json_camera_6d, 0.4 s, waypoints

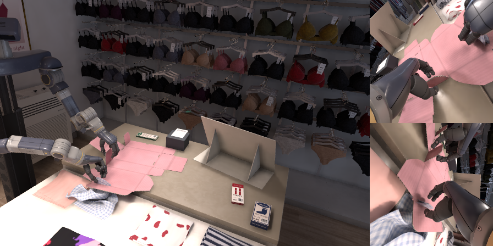R -407 261 1241, 39 91 17, 44 -35 83, 30, tips 15 24 124, 24 69 125, 6 69 125, -10 40 66, -21 39 60. L -411 170 1413, -7 91 41, -97 -16 19, 33, tips 15 -23 124, 24 -71 125, 6 -71 125, -10 -40 66, -21 -39 59. Base. Camera 820, 7 -91 -41
{"right": {"position": [-0.407, 0.261, 1.241], "rotation": [-0.812, 0.247, 0.529, 0.436, -0.346, 0.831], "gripper": 0.030, "thumb": [0.015, 0.024, 0.124], "index": [0.024, 0.069, 0.125], "middle": [0.006, 0.069, 0.125], "ring": [-0.010, 0.040, 0.066], "little": [-0.021, 0.039, 0.060]}, "left": {"position": [-0.411, 0.170, 1.413], "rotation": [-0.237, 0.387, -0.891, -0.969, -0.161, 0.188], "gripper": 0.033, "thumb": [0.015, -0.023, 0.124], "index": [0.024, -0.071, 0.125], "middle": [0.006, -0.071, 0.125], "ring": [-0.010, -0.040, 0.066], "little": [-0.021, -0.039, 0.059]}, "base": [0.000, 0.000, 0.000]}

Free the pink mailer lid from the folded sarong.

{"right": {"position": [-0.407, 0.264, 1.242], "rotation": [-0.814, 0.251, 0.524, 0.430, -0.347, 0.833], "gripper": 0.022, "thumb": [0.015, 0.029, 0.124], "index": [0.024, 0.065, 0.125], "middle": [0.006, 0.065, 0.125], "ring": [-0.010, 0.041, 0.066], "little": [-0.021, 0.039, 0.060]}, "left": {"position": [-0.411, 0.170, 1.412], "rotation": [-0.251, 0.386, -0.888, -0.966, -0.161, 0.203], "gripper": 0.027, "thumb": [0.015, -0.027, 0.124], "index": [0.024, -0.067, 0.125], "middle": [0.006, -0.067, 0.125], "ring": [-0.010, -0.040, 0.066], "little": [-0.021, -0.039, 0.059]}, "base": [0.000, 0.000, 0.000]}
